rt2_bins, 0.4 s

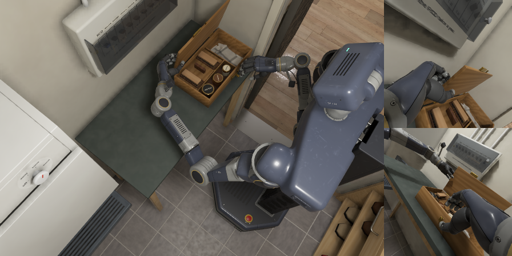R 362 -191 965, 46 33 -83, 67 48 56, 46, tips 15 16 125, 21 77 125, 4 78 125, -12 78 121, -27 80 109. L 614 -17 1058, -10 -96 -26, -97 15 -19, 20, tips 15 -29 124, 21 -63 125, 4 -65 125, -12 -65 122, -27 -68 110. Base. Camera 156 540 2120, 20 -31 -93, -79 -61 3

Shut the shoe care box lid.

0 128 128 128 128 128 128 133 128 128 128 128 128 128 128 128 128 128 128 128 128 128 128 105 127 120 142 84 113 199 128 128 128 128 127 128 128 128 128 128 128 128 128 128 128 128 128 128
